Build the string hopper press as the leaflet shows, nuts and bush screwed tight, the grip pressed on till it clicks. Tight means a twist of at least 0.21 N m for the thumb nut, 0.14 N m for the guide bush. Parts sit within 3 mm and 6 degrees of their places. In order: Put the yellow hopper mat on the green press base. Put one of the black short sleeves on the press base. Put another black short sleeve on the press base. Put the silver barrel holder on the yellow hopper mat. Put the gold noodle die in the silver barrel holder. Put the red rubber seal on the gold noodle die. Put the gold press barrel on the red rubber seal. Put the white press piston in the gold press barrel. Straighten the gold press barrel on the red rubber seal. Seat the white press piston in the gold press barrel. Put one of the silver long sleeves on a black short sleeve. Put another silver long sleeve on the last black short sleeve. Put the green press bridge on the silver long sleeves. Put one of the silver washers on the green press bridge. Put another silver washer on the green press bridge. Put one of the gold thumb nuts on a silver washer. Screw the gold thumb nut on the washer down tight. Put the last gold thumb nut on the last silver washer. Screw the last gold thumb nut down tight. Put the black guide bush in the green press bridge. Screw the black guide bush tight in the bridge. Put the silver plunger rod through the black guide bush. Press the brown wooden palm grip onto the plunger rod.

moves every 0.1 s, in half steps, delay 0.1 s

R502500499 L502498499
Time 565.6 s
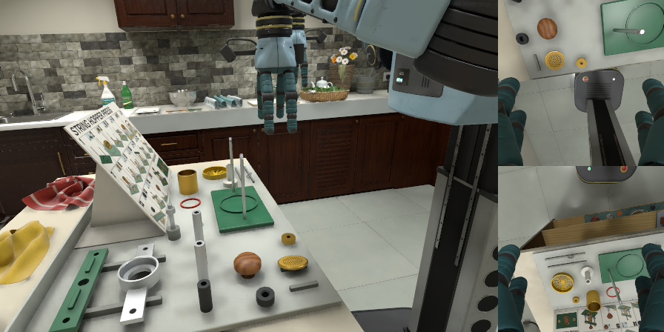C520 R532514468502600500505500400112t519434631i519566631m481566631r481434631e585440521 L512524380501600501495499600112t519566631i519434631m481434631r481566631e558496326

B504500500
B513500500
R500500500 B525500500
L494504500 B535500500
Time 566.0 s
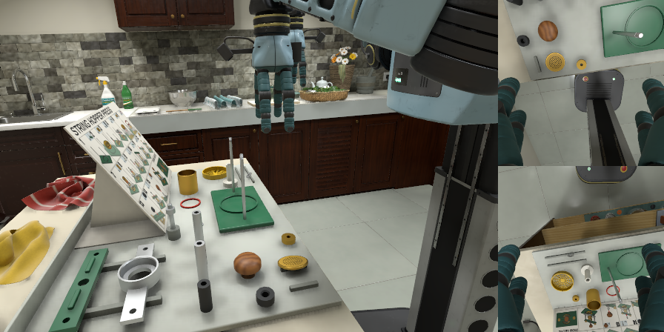C520 R528513467502600500505500400112t519434631i519566631m481566631r481434631e579440520 L508523379500600501495499600112t519566631i519434631m481434631r481566631e553496325

B543500501
B548500501
B547500501
B543500500
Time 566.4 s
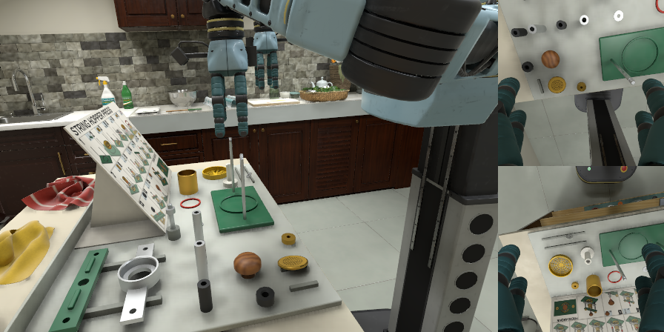C520 R509514466503600500505500400112t519434631i519566631m481566631r481434631e565440520 L489524378501600501494499600112t519566631i519434631m481434631r481566631e539496325

R511496501 B535500500
B524500500
B511500500
hold
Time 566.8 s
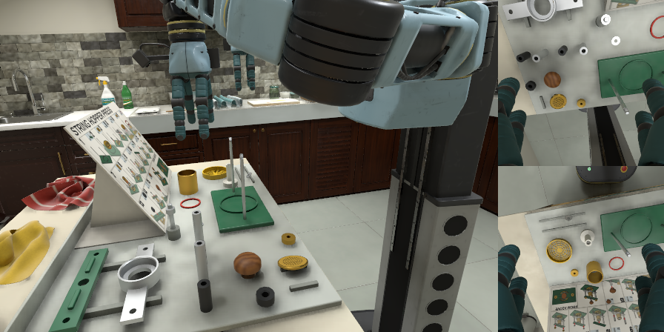C520 R495514465503600501505500400112t519434631i519566631m481566631r481434631e550440519 L476524377501600501494499600112t519566631i519434631m481434631r481566631e524496323

hold
L504498501
hold
hold
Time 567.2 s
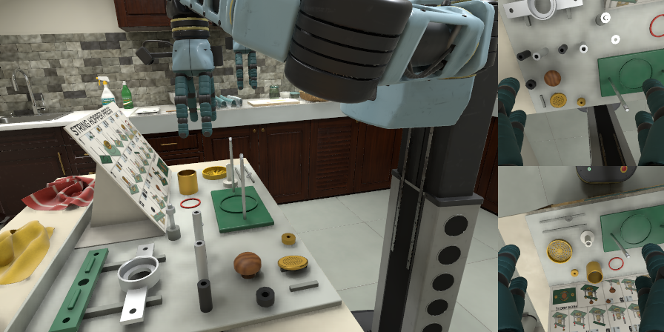C520 R497513466502600500505500400112t519434631i519566631m481566631r481434631e550440519 L478523378501600501494499600112t519566631i519434631m481434631r481566631e524496323

hold
hold
hold
R495510505500498500500e483512507
